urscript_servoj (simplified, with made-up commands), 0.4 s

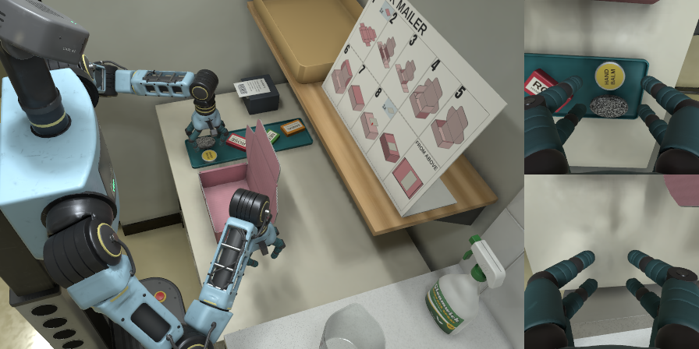R joints 24 33 -37 122 37 -108 45, 420 -158 937, 18 2 -98, 98 7 18, 34, tips 18 -25 131, 19 25 131, -19 25 131, -19 -25 131. L joints 8 48 -19 116 49 -101 34, 393 287 886, 0 -1 -100, -100 -4 0, 61, tips 19 39 131, 19 -39 131, -19 -38 131, -19 39 131. Torso joints 763. Base. Camera 201 -649 1906, 24 58 -78, 95 -32 6
right: servoj([0.4190, 0.5803, -0.6375, 2.1263, 0.6534, -1.8842, 0.7860])
right: rq_move(177)
right: set_thumb([0.018, -0.025, 0.131])
right: set_index([0.019, 0.025, 0.131])
right: set_middle([-0.019, 0.025, 0.131])
right: set_ring([-0.019, -0.025, 0.131])
left: servoj([0.1462, 0.8305, -0.3362, 2.0234, 0.8621, -1.7612, 0.6009])
left: rq_move(115)
left: set_thumb([0.019, 0.039, 0.131])
left: set_index([0.019, -0.039, 0.131])
left: set_middle([-0.019, -0.038, 0.131])
left: set_ring([-0.019, 0.039, 0.131])
set_torso([0.763])
set_base([0.000, 0.000, 0.0000])

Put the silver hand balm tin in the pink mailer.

right: rq_move(176)
right: set_index([0.019, 0.026, 0.131])
right: set_middle([-0.019, 0.026, 0.131])
left: servoj([0.1576, 0.8380, -0.3482, 2.0155, 0.8646, -1.7656, 0.5627])
left: set_thumb([0.019, 0.038, 0.131])
left: set_middle([-0.019, -0.039, 0.131])
set_base([0.000, 0.000, -0.0001])
